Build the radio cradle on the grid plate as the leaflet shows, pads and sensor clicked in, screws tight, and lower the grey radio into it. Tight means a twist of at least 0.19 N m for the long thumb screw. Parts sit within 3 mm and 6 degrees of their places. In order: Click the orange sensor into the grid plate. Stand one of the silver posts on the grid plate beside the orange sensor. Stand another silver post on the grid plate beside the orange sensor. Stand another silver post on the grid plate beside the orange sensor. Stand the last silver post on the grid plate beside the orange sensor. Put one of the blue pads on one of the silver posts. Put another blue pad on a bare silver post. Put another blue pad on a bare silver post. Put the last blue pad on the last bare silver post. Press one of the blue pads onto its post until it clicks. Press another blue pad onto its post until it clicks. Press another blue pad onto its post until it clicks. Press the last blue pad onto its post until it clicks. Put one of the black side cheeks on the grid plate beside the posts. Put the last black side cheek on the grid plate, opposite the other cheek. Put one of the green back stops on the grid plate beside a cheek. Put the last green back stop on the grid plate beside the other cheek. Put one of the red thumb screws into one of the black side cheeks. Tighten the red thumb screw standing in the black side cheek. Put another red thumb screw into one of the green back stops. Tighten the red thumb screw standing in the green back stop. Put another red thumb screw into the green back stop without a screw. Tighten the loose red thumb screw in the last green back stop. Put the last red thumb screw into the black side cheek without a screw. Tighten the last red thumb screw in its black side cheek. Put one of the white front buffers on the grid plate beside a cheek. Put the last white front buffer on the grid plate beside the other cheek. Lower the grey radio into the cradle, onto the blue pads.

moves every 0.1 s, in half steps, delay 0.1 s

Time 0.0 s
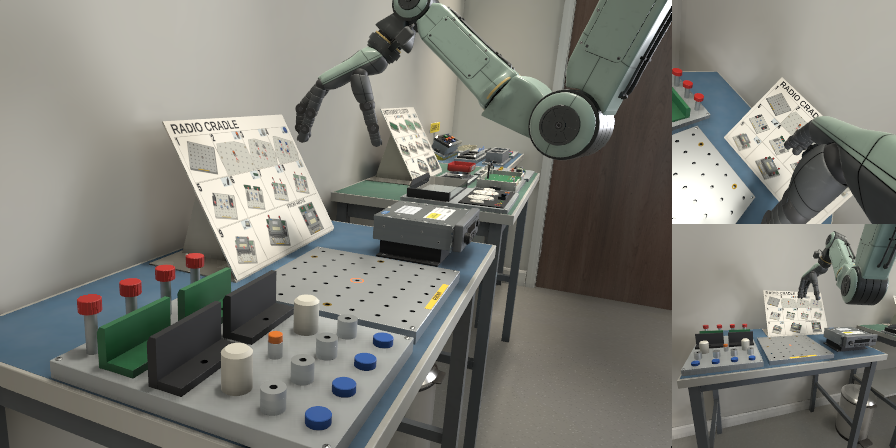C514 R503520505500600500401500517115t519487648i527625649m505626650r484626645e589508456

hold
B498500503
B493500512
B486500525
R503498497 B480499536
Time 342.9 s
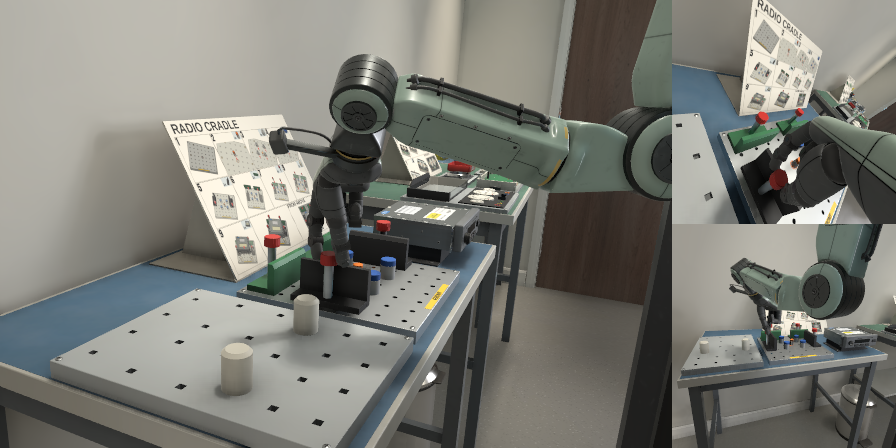C514 R501557441501600503490497599000t504543648i537568649m508554584r487550575e593513408

Rt513508500i494489497
Rt513508499i494490496
Rt513508498
Rt514510497i494489495
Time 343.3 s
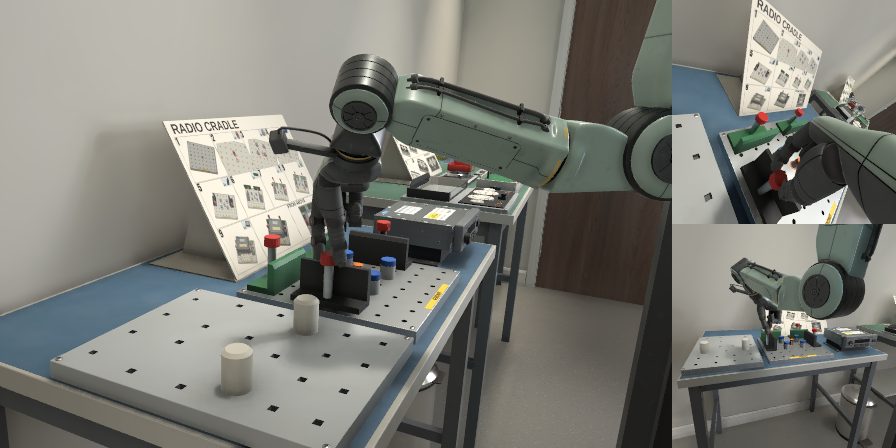C514 R501557441501600503490497599001t507542649i533569650m508554584r487550575e593513408

Rt514511496i494488494
Ri493488494
Rt513514495
Rt512516495i496486495
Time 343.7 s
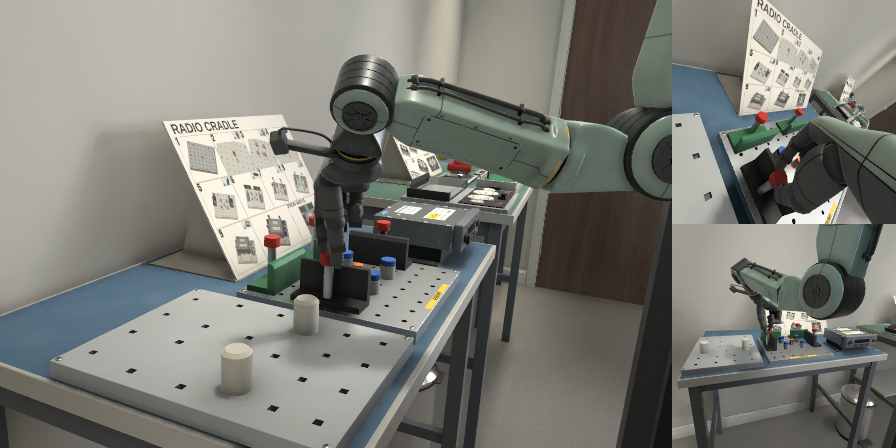C514 R501557441501600503490497599008t513537649i526573650m508554584r487550575e593513408

Ri498485495
Rt503499500i497502500
Rt502496499i499505500
Rt500496499
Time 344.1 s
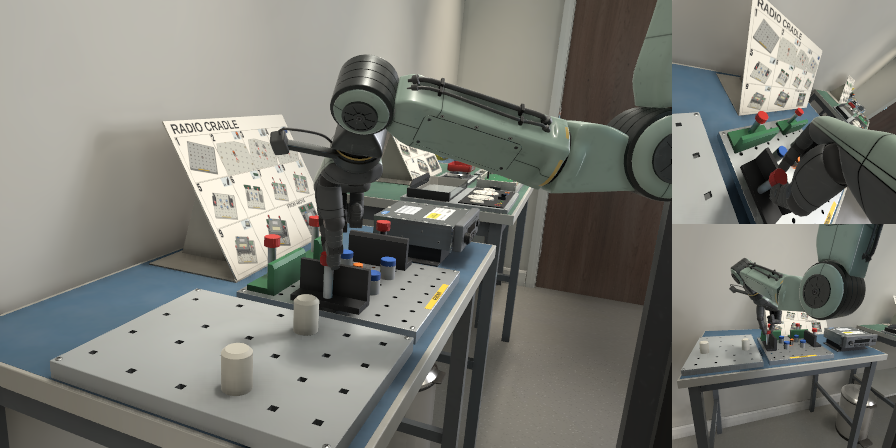C514 R501557441501600503490497599013t518534649i521577650m508554584r487550575e593513408

Rt496498500i505502500
Rt489502500i511498500
Rt485507500i514494500
Rt487509500i512492500
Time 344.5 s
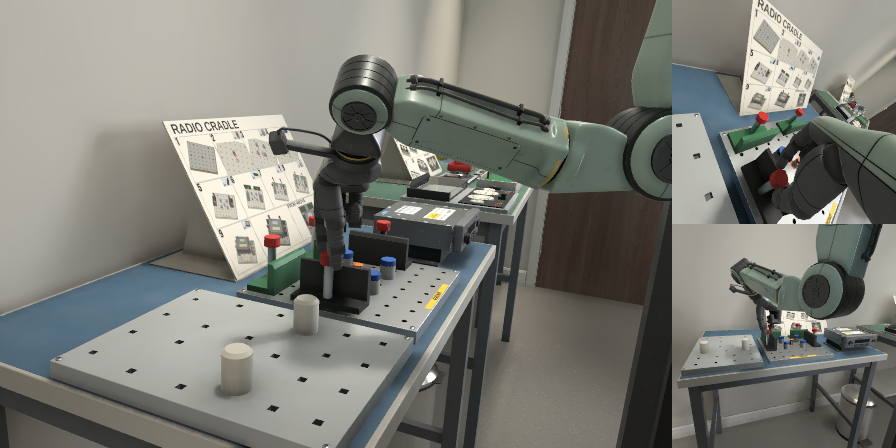C514 R501557441501600503490497599012t508535649i533576650m508554584r487550575e593513408

Rt496509500i505492499
Rt506512499i497488497
Rt512515498i492485495
Rt514509500i493489497
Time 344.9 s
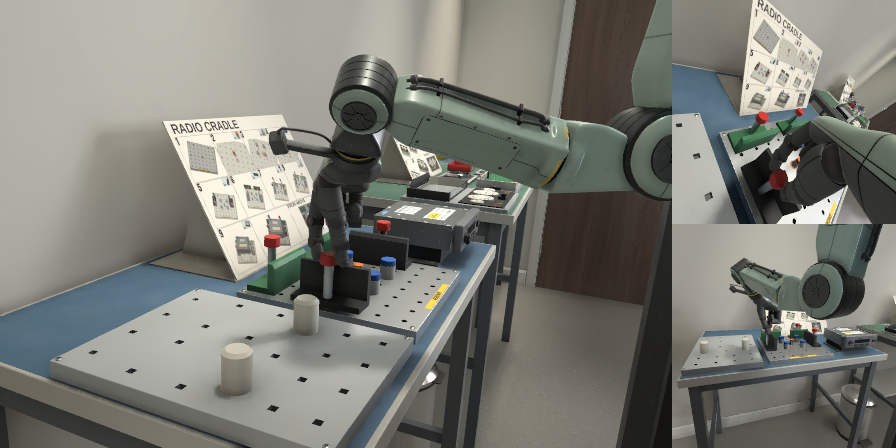C514 R501557441501600503490497599000t505545648i537567649m508554584r487550575e593513408

Rt513507500
Rt513508499i494490496
Rt513509497i494489495
Rt514510496i493489494
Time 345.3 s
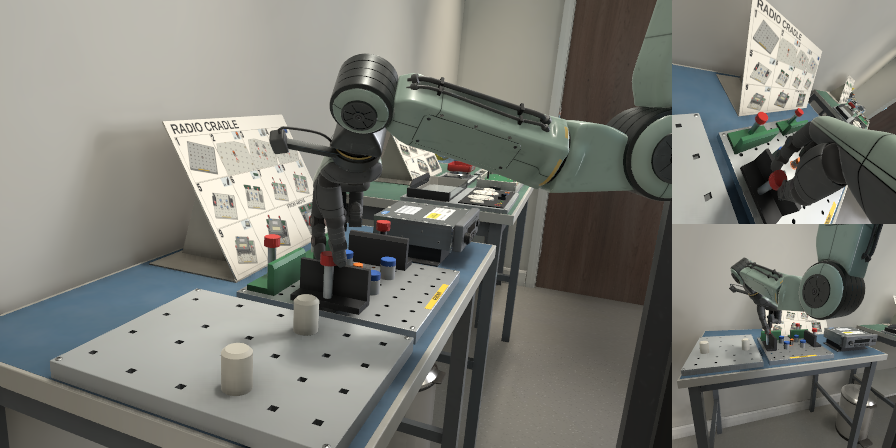C514 R501557441501600503490497599001t508542649i533570650m508554584r487550575e593513408

Ri493488494
Rt514513495i494487494
Ri496486495
Rt511516495i497485495
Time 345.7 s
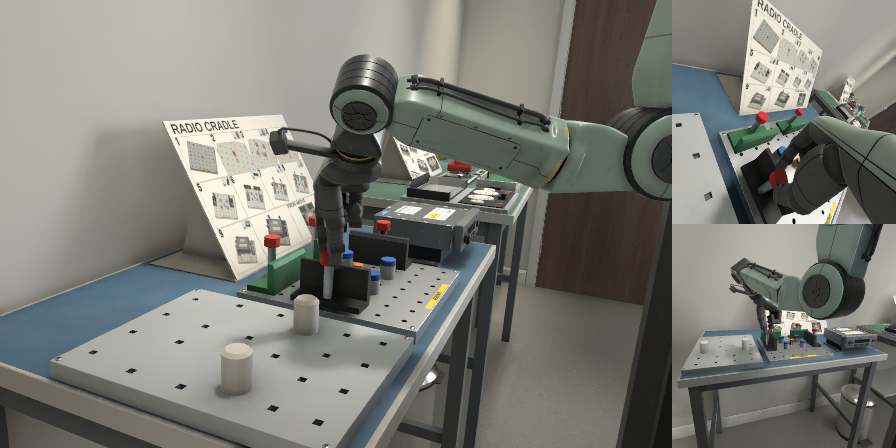C514 R501557441501600503490497599009t516537649i524574650m508554584r487550575e593513408

Rt504500500i497501500
Rt502497500i499503500
Rt501496500i500505500
Rt498497500i502503500
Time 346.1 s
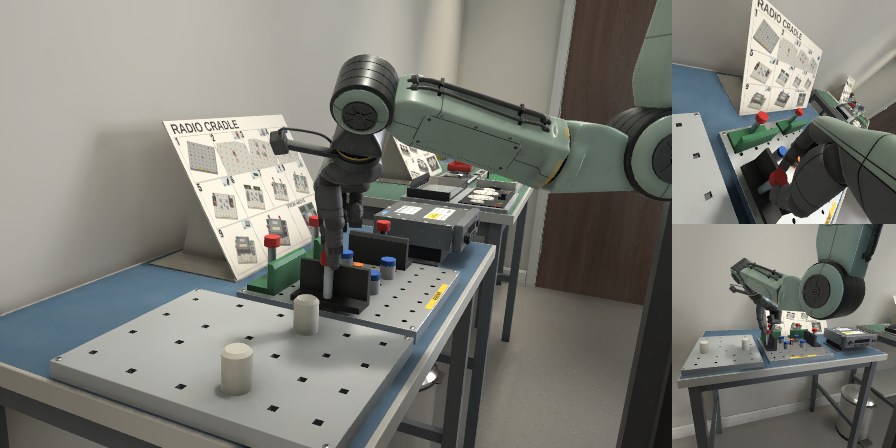C514 R501557441501600503490497599013t519534649i521577650m508554584r487550575e593513408

Rt491500500i508500500
Rt486505500i514496500
Rt486509500i514492500
Rt492509499i508492499
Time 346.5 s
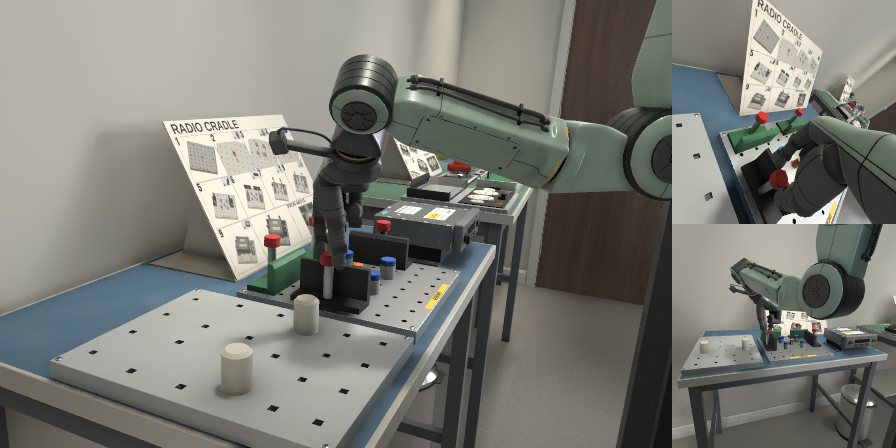C514 R501557441501600503490497599012t507535649i533577650m508554584r487550575e593513408

Rt502511499i499490498
Rt510514498i493486496
Rt512514498i492485496
Rt513509499i494489497
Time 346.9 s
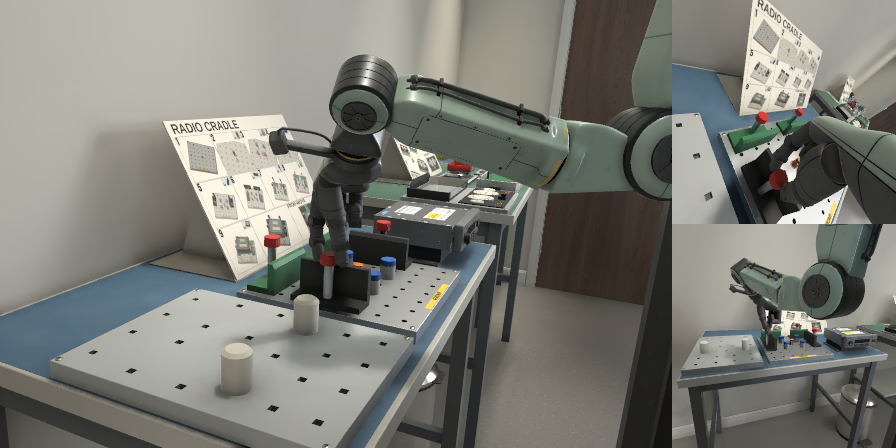C514 R501557441501600503490497599000t504543648i535568649m508554584r487550575e593513408

Rt514509499
Rt514510498i494490495
Rt515511497i494489495
Rt514511496i493489494
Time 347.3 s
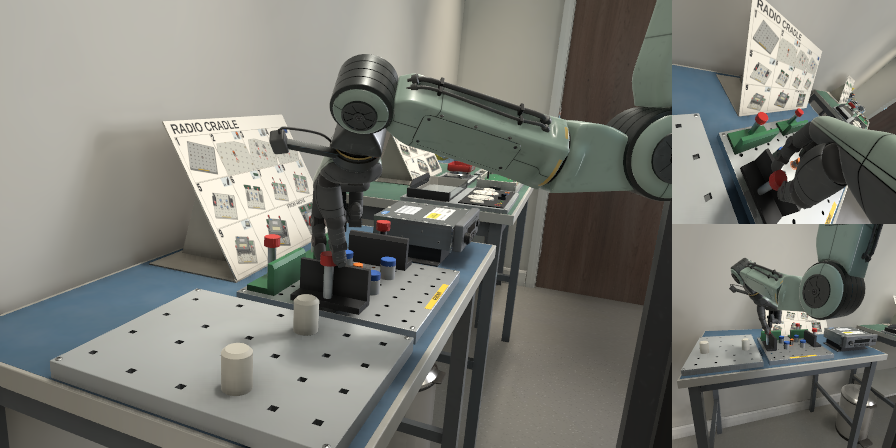C514 R501557441501600503490497599003t509541649i532571650m508554584r487550575e593513408

Rt514512496i494488495
Rt513514495i494487494
Rt512516495i496486495
hold
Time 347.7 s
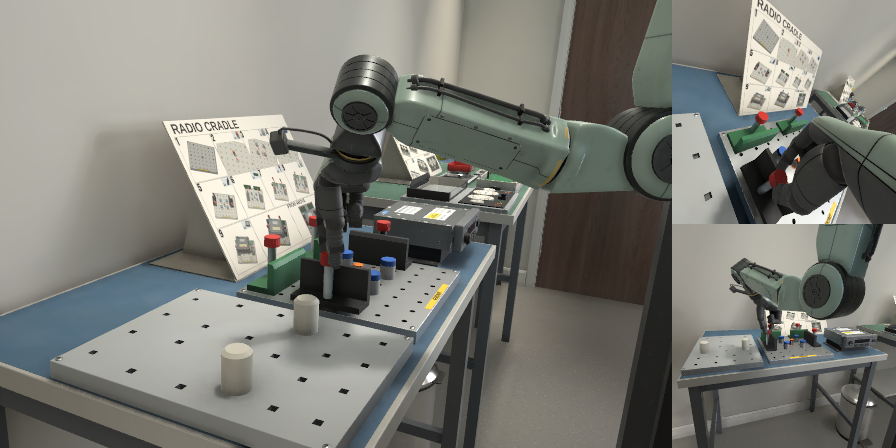C514 R501557441501600503490497599008t516537649i523574650m508554584r487550575e593513408

Rt502498499i499502500
Rt500496499i500505500
Rt499496500i501505500
Rt494499500i506502500
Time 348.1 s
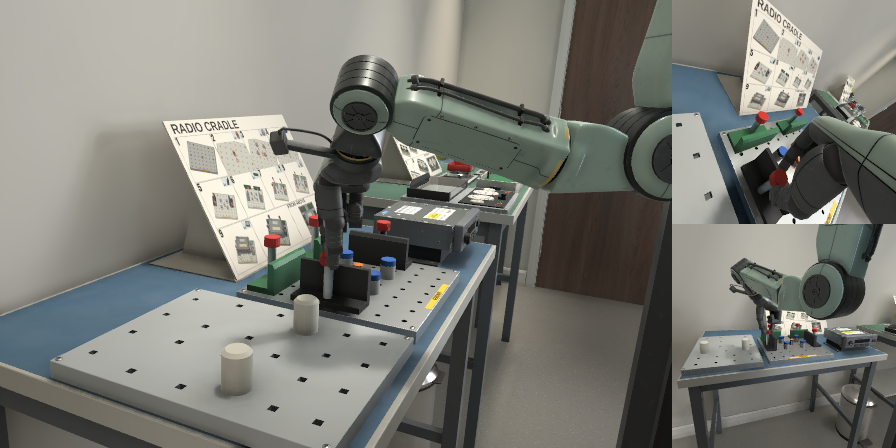C514 R501557441501600503490497599014t519533648i521578650m508554584r487550575e593513408

Rt488503500i512497500
Rt485507500i514493500
Rt488509500i510491500
Rt497510500i502491499
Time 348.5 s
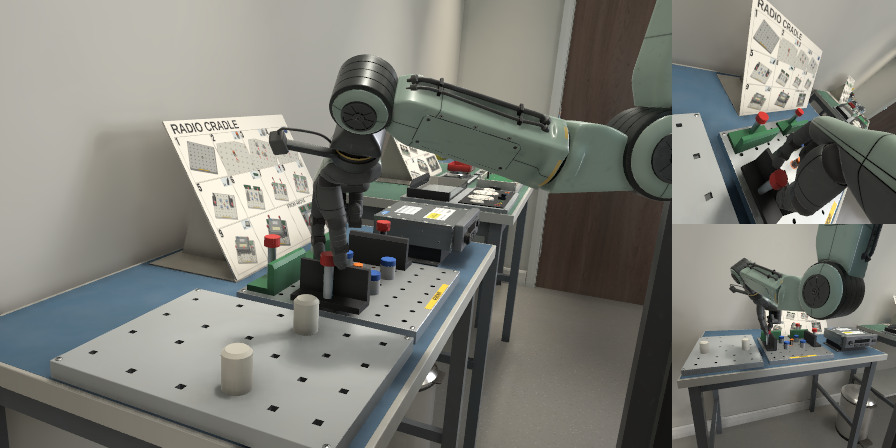C514 R501557441501600503490497599009t505537649i536575650m508554584r487550575e593513408

Rt507513499i495488497
Rt513515498i493485495
Rt514509499i494489496
Rt514508499
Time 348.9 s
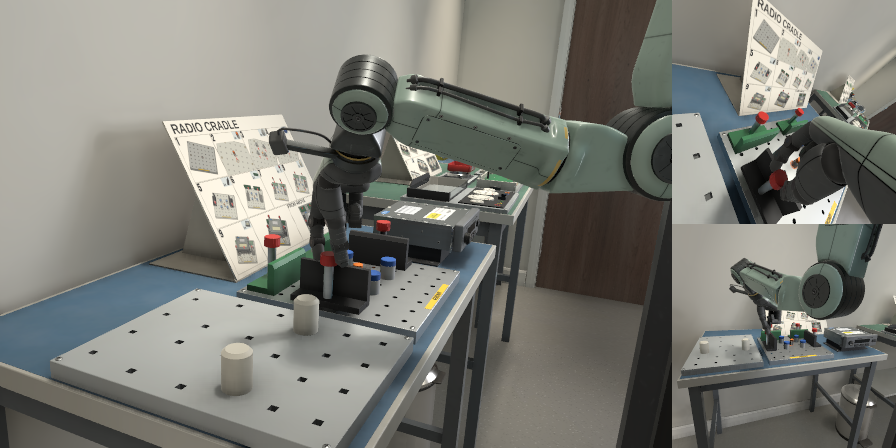C514 R501557441501600503490497599000t505544649i536568650m508554584r487550575e593513408

Ri494490496
Rt514510497i493489495
Rt515511497i493489495
Rt514512496i494488495
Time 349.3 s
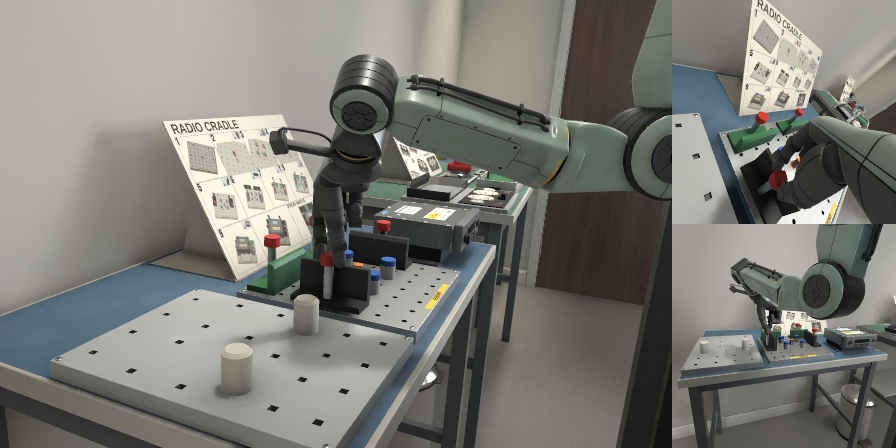C514 R501557441501600503490497599003t509541649i531571650m508554584r487550575e593513408

Rt514514495i495487494
Rt513515495i496486495
Ri497485495
Rt504499500i497501500
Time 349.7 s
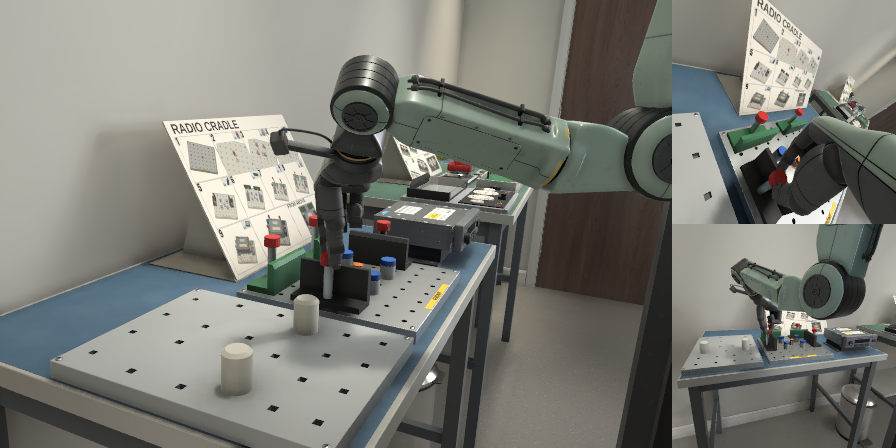C514 R501557441501600503490497599009t517536649i523574650m508554584r487550575e593513408

Rt502497500i499504500
Rt501496499i500505499
Rt497498499i504503499
Rt490501500i510500500
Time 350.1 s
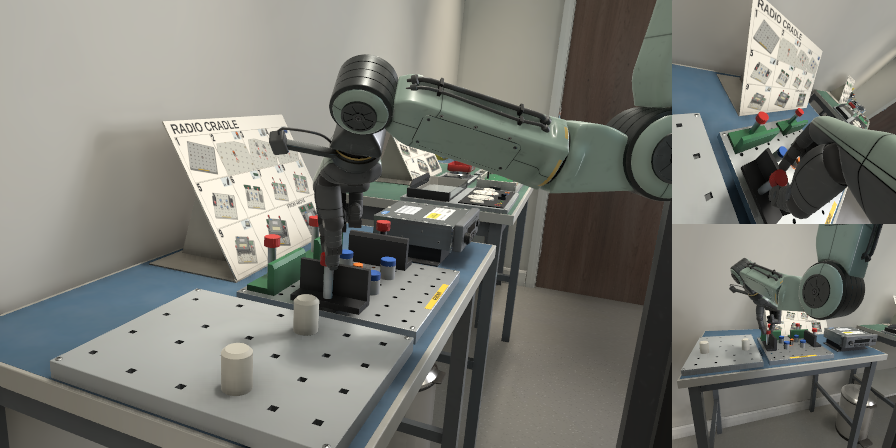C514 R501557441501600503490497599015t519533648i521579650m508554584r487550575e593513408

Rt485506500i514495500
Rt486509500i513492500
Rt494509500i506491500
Rt504511499i498489498
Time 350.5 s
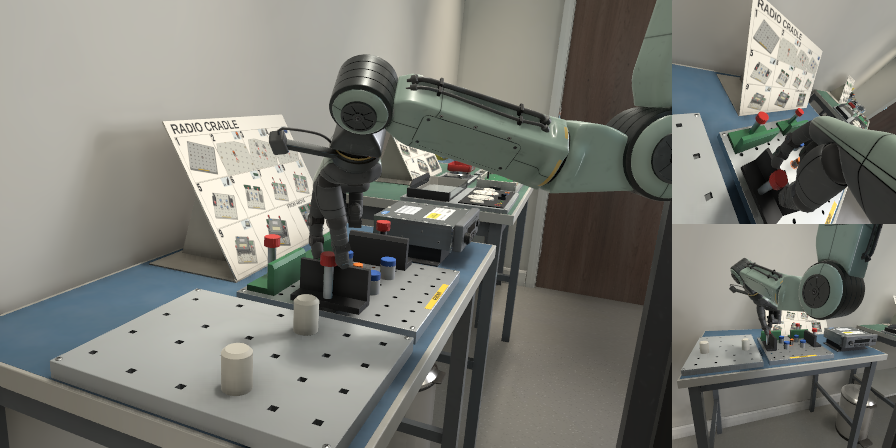C514 R501557441501600503490497599004t502540649i538572650m508554584r487550575e593513408

Rt511514498i492485496
Rt512514498i492486496
Rt513508499i494490496
Rt514509499
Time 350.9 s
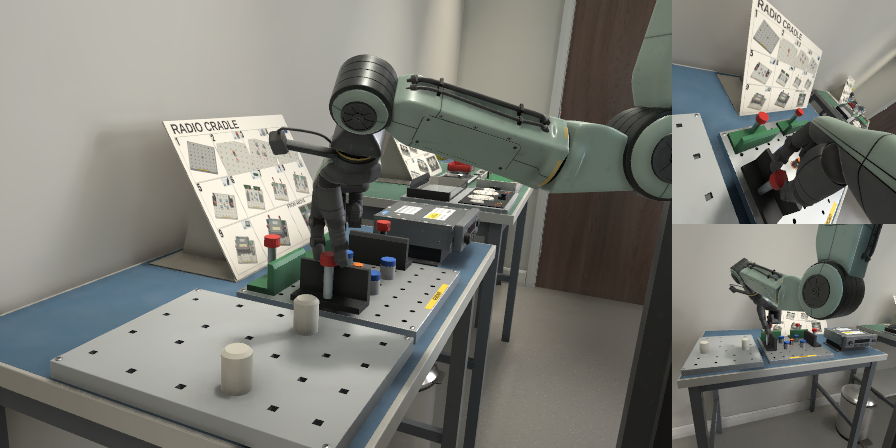C514 R501557441501600503490497599000t505543649i534568650m508554584r487550575e593513408

Rt514510498i494490495
Rt514511497i493489495
Rt515512496i493488495
Rt515514495i495487494
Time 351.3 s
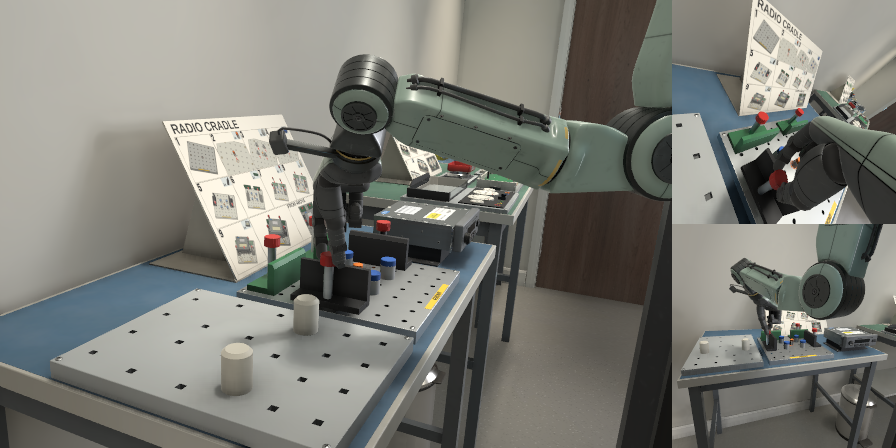C514 R501557441501600503490497599006t510538649i528573650m508554584r487550575e593513408

Rt514515495i496486495
Ri497485495
R498500499t510517495i498485495
Rt502498500i498503500
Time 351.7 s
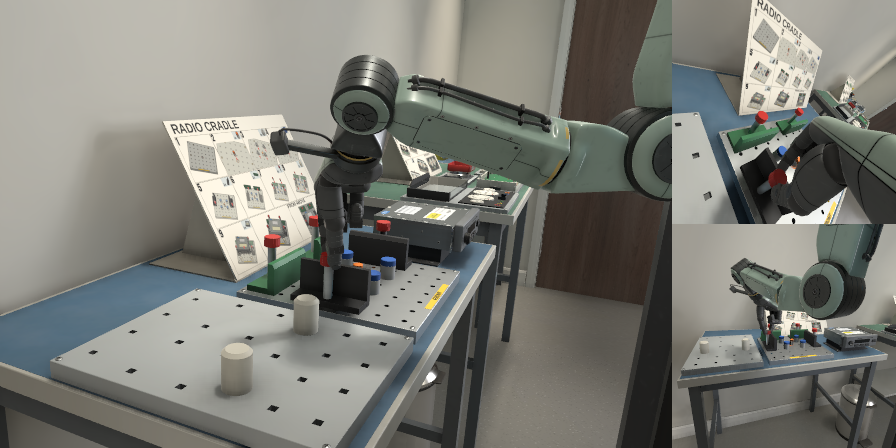C514 R501557441501600503490497599009t518536649i522574650m508554584r487550575e593513408

Rt501495499i500505500
Rt499496499i502505500
Rt493499500i507502500
Rt487504500i513497500
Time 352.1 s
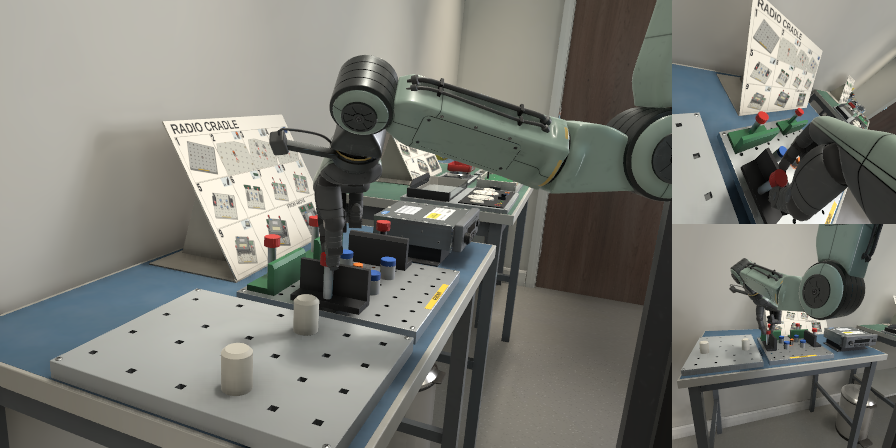C514 R501557441501600503490497599016t518532648i523579650m508554584r487550575e593513408

Rt485508500i514492500
Rt490509500i509491500
Rt500510500i501490499
Rt508513499i494487497
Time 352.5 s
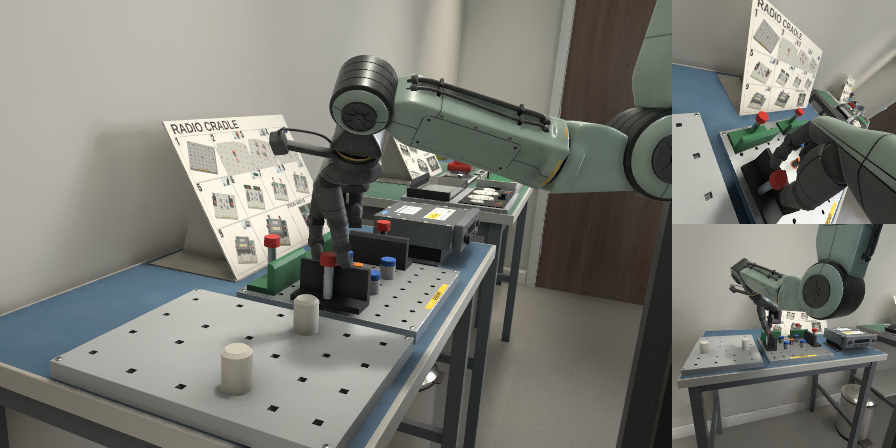C514 R501557441501600503490497599004t502540649i538571650m508554584r487550575e593513408

Rt512515498i492485495
Rt514509499i494489496
Ri494490496
Rt514509498i494490495
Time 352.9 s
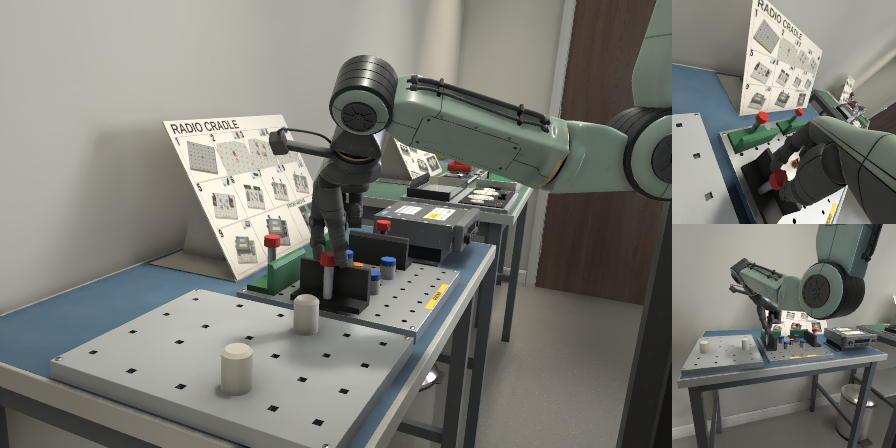C514 R501557441501600503490497599000t506543649i535569650m508554584r487550575e593513408

Rt513511497i493489495
Rt514512496i494488494
Rt514513495i494487494
Rt514514495i495486494
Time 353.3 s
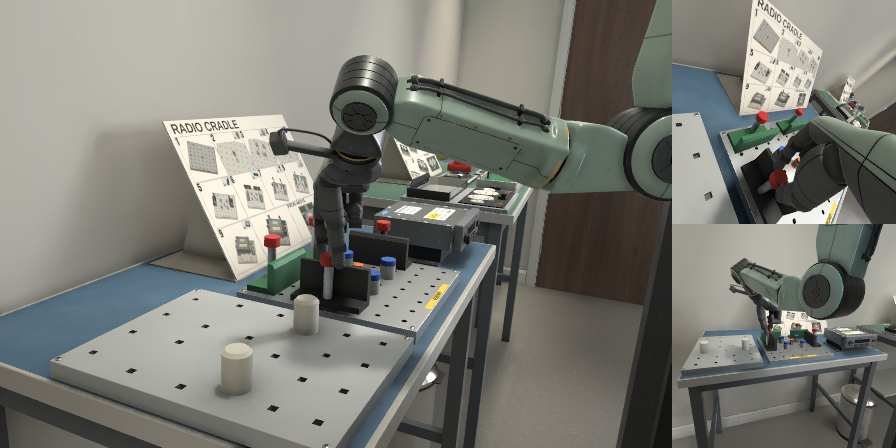C514 R501557441501600503490497599006t511539649i529573650m508554584r487550575e593513408

Rt513516495i496485495
Ri498485495
Rt503499500i497502500
Rt501496500i499505500
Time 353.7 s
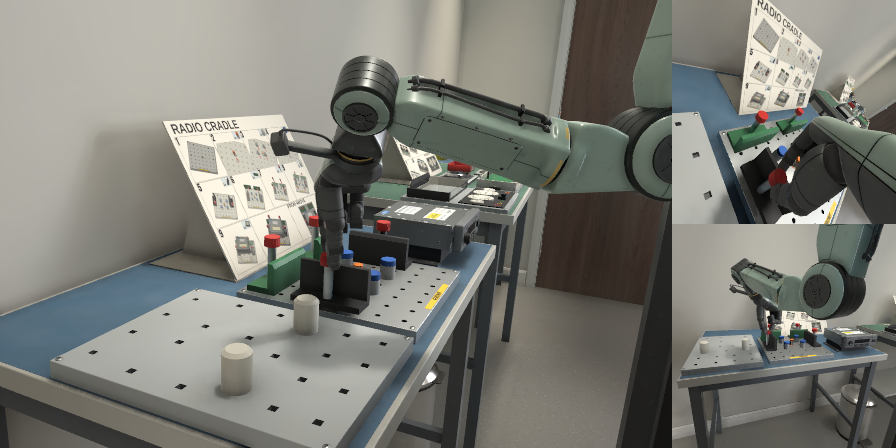C514 R501557441501600503490497599009t519536649i522575650m508554584r487550575e593513408

Rt500496500
Rt496498500i505502500
Rt489502500i511498500
Rt485507500i514494500
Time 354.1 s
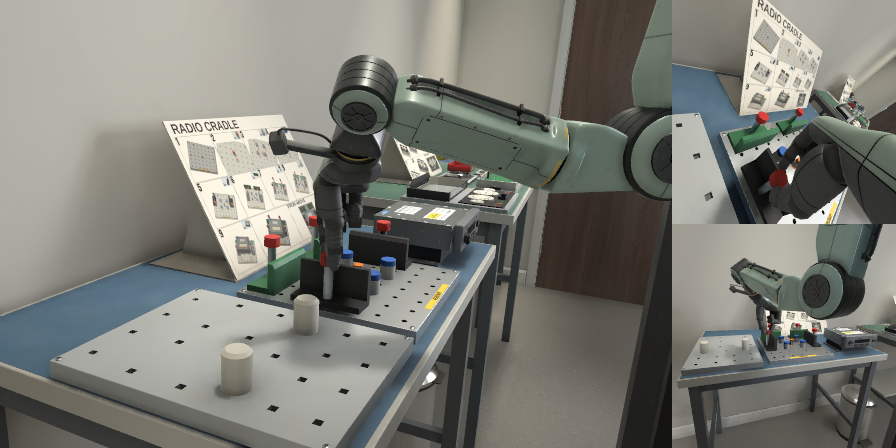C514 R501557441501600503490497599016t516532649i525579650m508554584r487550575e593513408

Rt487509500i512492500
Rt495510499i504491499
Rt506512498i497488497
Rt512514498i492485496
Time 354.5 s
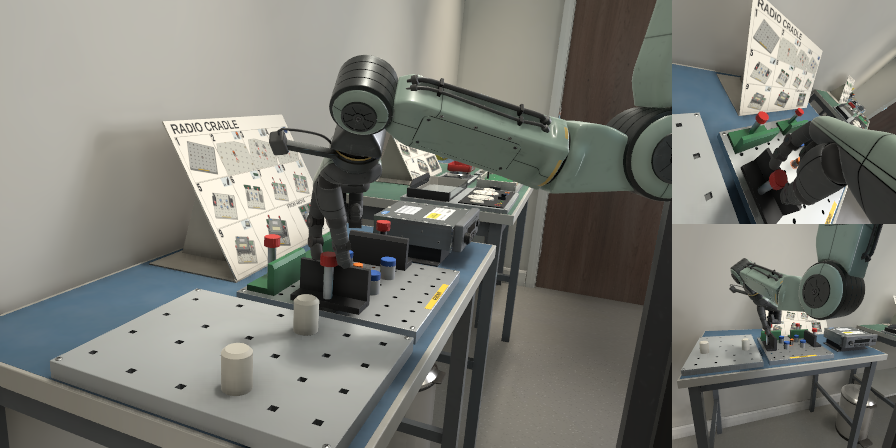C514 R501557441501600503490497599000t502543649i537569650m508554584r487550575e593513408

Rt514508499i493489496
R500500500
Rt514509499i494489496
Rt514510498i494489495
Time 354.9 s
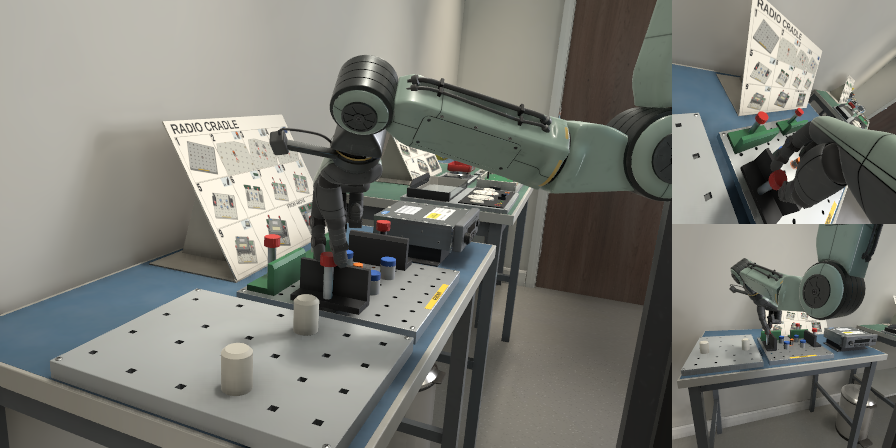C514 R501557441501600503490497599001t507542649i534569650m508554584r487550575e593513408

Rt514511497i493489495
Rt514512495i493488494
Rt514514495i494487494
Rt513515495i496486495
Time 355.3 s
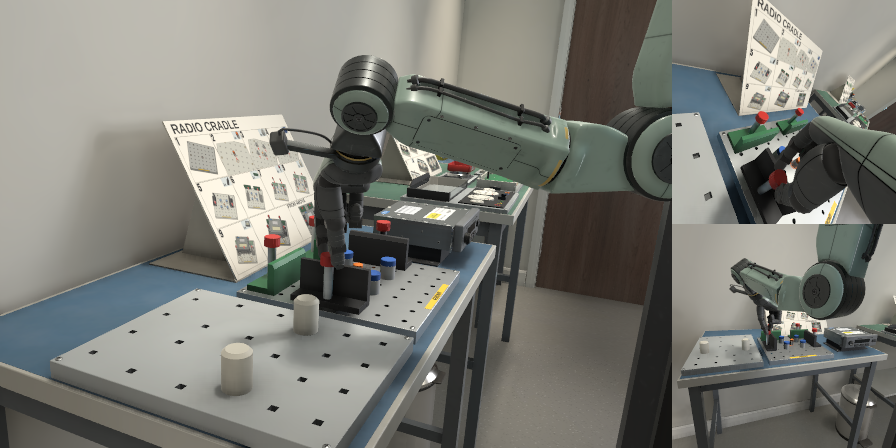C514 R501557441501600503490497599008t513537649i525574650m508554584r487550575e593513408

Rt512517495i498485495
Rt504500500i497501500
Rt502497500i499503500
Rt501496500i500505500
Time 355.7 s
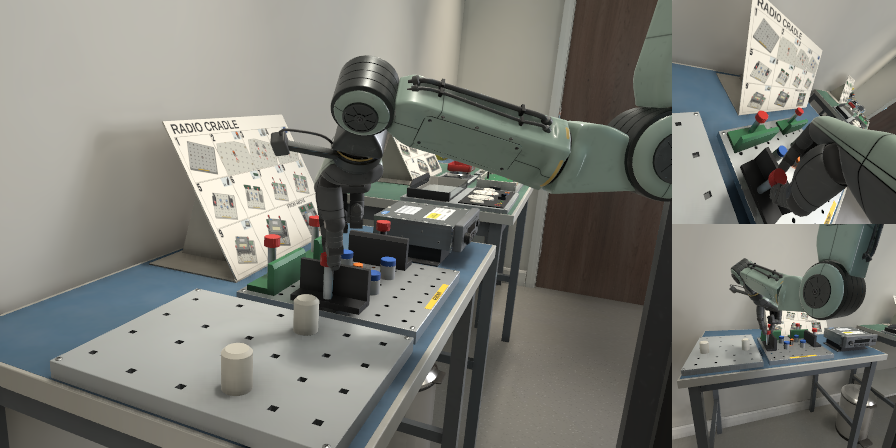C514 R501557441501600503490497599012t518534649i521576650m508554584r487550575e593513408

Rt498497500i503503500
Rt491500500i508500500
Rt486505500i513496500
Rt486509500i514492500
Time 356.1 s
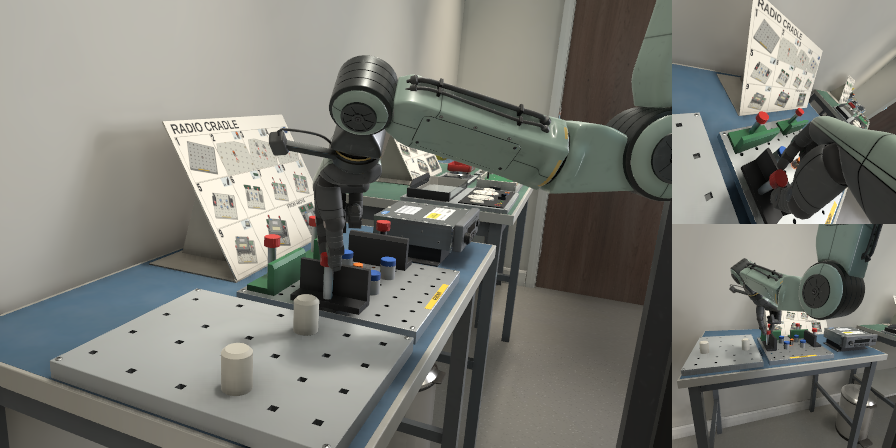C514 R501557441501600503490497599015t513532649i527578650m508554584r487550575e593513408

Rt492509499i508492499
Rt502511499i500490498
Rt510514498i493486496
Rt512514498i492485496
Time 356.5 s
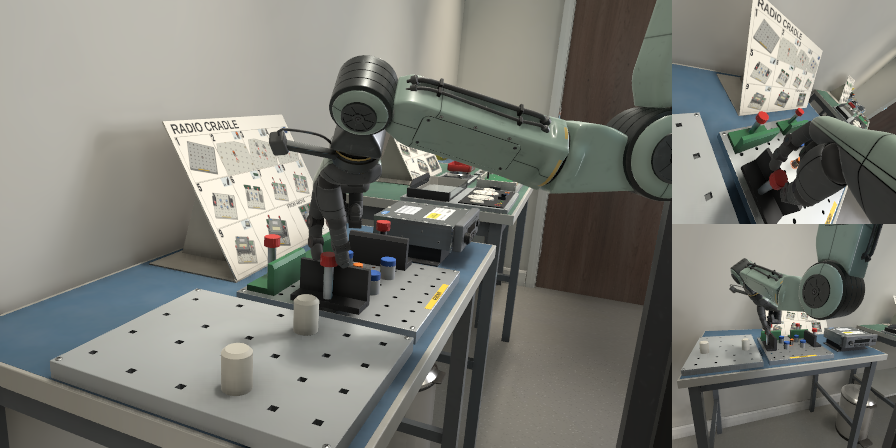C514 R501557441501600503490497599000t504544648i536568649m508554584r487550575e593513408

Rt514509499i494489496
Ri494490496
Rt514508498i494490495
Rt514510497i493489495
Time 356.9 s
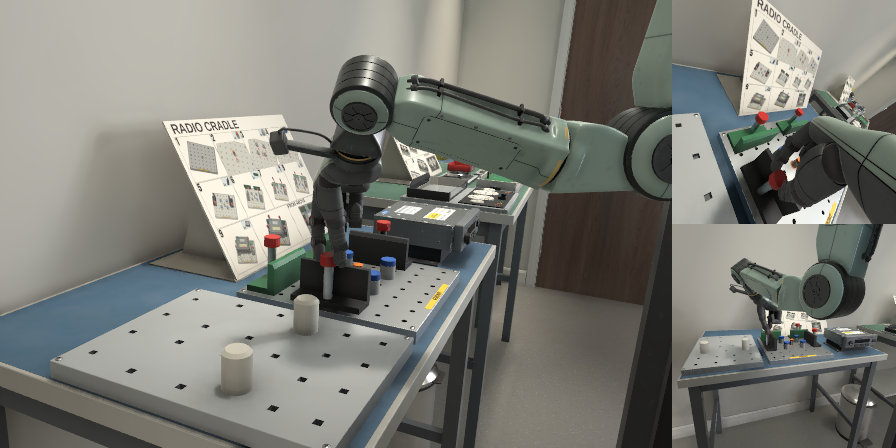C514 R501557441501600503490497599001t507542649i534570650m508554584r487550575e593513408

Rt514512496i493488495
Rt514513495i494487494
Rt513515495i495486494
Rt512516495
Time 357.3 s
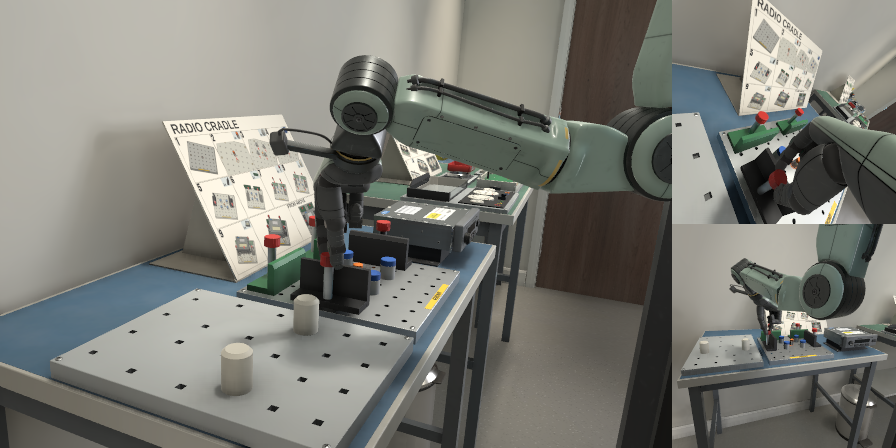C514 R501557441501600503490497599008t514537649i526574650m508554584r487550575e593513408

Ri498485495
Rt503499500i498502500
Rt501496499i499505500
Rt499496499i501505500
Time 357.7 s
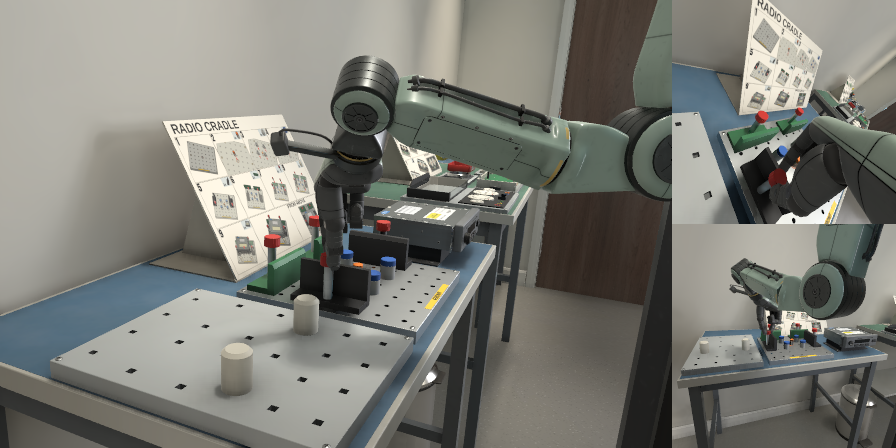C514 R501557441501600503490497599011t519535649i521576650m508554584r487550575e593513408

Rt494499500i506502500
Rt488503500i512498500
Rt485507500i515493500
Rt489509500i511492500
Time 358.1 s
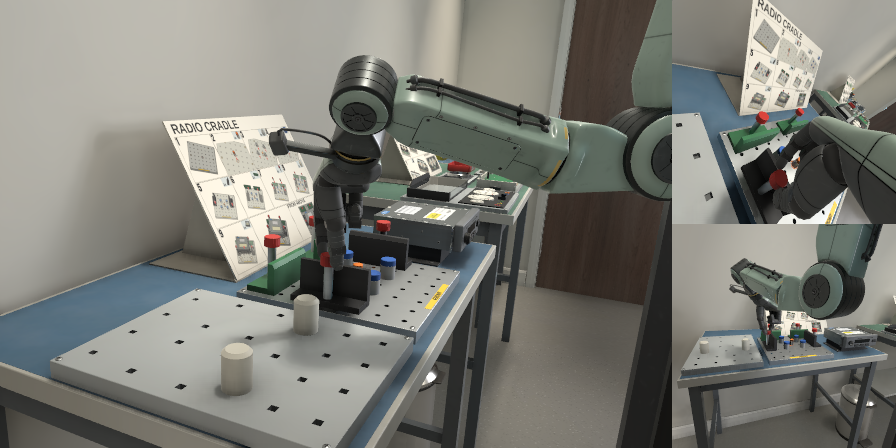C514 R501557441501600503490497599013t509534648i531578650m508554584r487550575e593513408

Rt498510500i503491499
Rt507513499i495488497
Rt512514498i492485495
Rt513508500i493489497
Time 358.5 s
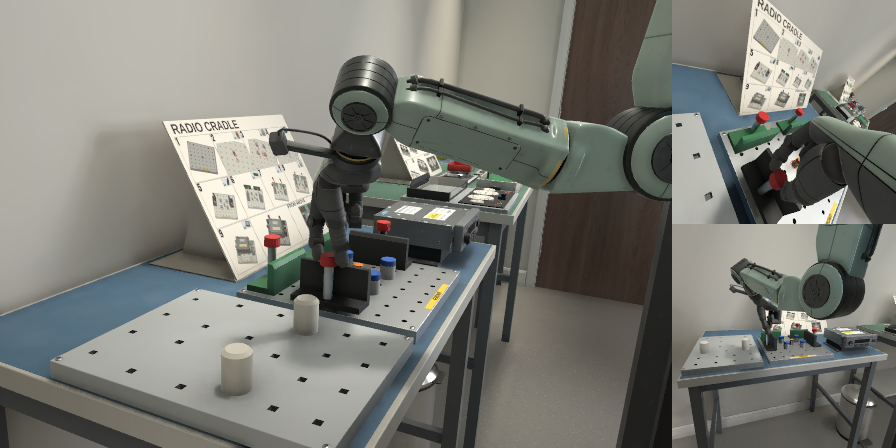C514 R501557441501600503490497599000t504544648i536568649m508554584r487550575e593513408

Rt513508499
Rt513508499i494490496
Rt513510497i494489495
Rt514511496i494488494
